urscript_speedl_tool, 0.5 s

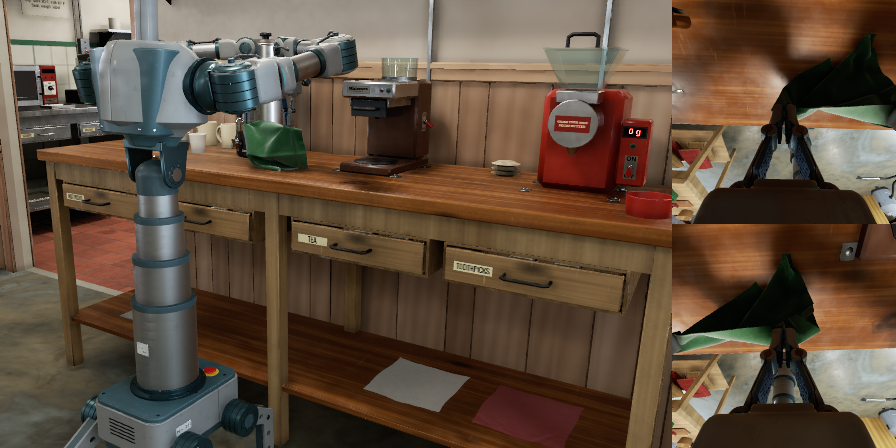R -146 171 1939, 1 100 2, 86 0 -52, 2. L -278 170 2018, 1 100 1, 86 0 -51, 2. Base. Camera 1226, 0 25 97, 100 -1 0

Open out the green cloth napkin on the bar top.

speedl(in_tool([-0.125, 0.022, -0.172, 0.00, 0.00, 0.00]), a=5) # right
rq_move(255) # right
speedl(in_tool([-0.124, 0.019, -0.173, 0.00, 0.00, 0.00]), a=5) # left
rq_move(254) # left
set_base([0.000, 0.000, 0.000])
